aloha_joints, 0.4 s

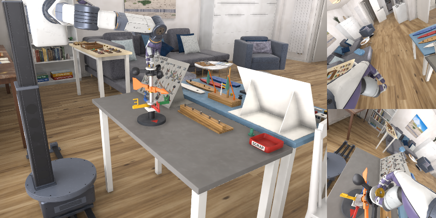R joints 46 87 -53 90 123 -72 -77, 440 -469 315, -1 -1 -100, 32 95 -1, 21, tips 14 28 124, 24 63 125, 7 65 125, -10 41 57, -22 41 52. L joints 49 102 -26 128 85 -75 57, 418 402 513, 5 -13 -99, -94 -35 0, 0, tips 15 -38 125, 16 -56 126, 6 -44 74, -10 -40 66, -22 -39 59. Torso joints 809. Base. Camera -224 -1683 598, 49 80 -36, 85 -52 0
[0.856, 1.773, -0.454, 2.235, 1.491, -1.313, 0.990, 0.00, 0.015, -0.038, 0.125, 0.016, -0.056, 0.126, 0.006, -0.044, 0.074, -0.010, -0.040, 0.066, -0.022, -0.039, 0.059, 0.798, 1.512, -0.931, 1.562, 2.155, -1.251, -1.346, 0.22, 0.014, 0.028, 0.124, 0.024, 0.063, 0.125, 0.007, 0.065, 0.125, -0.010, 0.041, 0.057, -0.022, 0.041, 0.052, 0.809, 0.000, 0.000, 0.000]

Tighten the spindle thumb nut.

[0.853, 1.765, -0.445, 2.235, 1.487, -1.325, 0.993, 0.00, 0.014, -0.039, 0.124, 0.016, -0.056, 0.126, 0.006, -0.044, 0.075, -0.010, -0.041, 0.066, -0.021, -0.039, 0.059, 0.748, 1.735, -1.035, 1.875, 1.901, -0.675, -0.491, 0.07, 0.016, 0.044, 0.120, 0.023, 0.058, 0.123, 0.006, 0.058, 0.122, -0.011, 0.043, 0.056, -0.022, 0.041, 0.051, 0.809, 0.000, 0.000, 0.000]
